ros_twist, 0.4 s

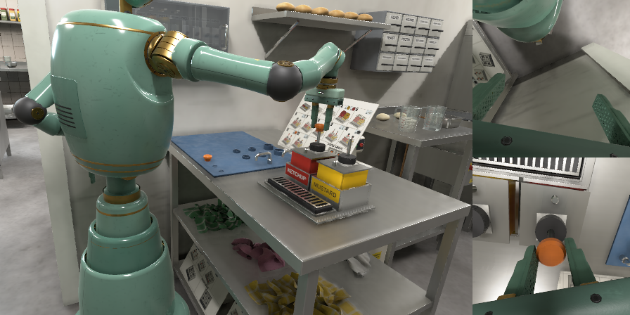R 425 -514 1057, 0 0 -100, 0 100 0, 34. L 70 263 711, 1 2 -100, -53 85 1, 110. Base. Camera -521 -974 1271, 72 62 -32, 66 -75 5

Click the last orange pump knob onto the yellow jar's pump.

right_twist: {linear: {x: -0.001, y: 0.002, z: 0.014}, angular: {x: 0.00, y: 0.00, z: 0.00}}
right_gripper: {position: 0.044}
left_twist: {linear: {x: 0.000, y: 0.000, z: 0.000}, angular: {x: 0.00, y: 0.00, z: 0.00}}
left_gripper: {position: 0.110}
cmd_vel: {linear: {x: 0.000, y: 0.000}, angular: {z: 0.000}}
